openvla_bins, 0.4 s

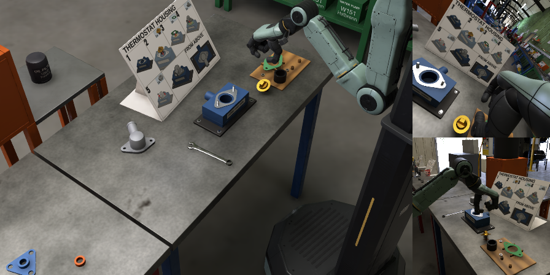R 205 -278 1818, 2 68 73, -79 -44 43, 13, tips 22 34 129, 23 79 131, 8 53 89, -13 48 80. Camera 1276, -1 -69 -72

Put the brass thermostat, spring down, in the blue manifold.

124 141 138 140 143 119 26 128 129 127 128 127 128 128 128 128 128 128 128
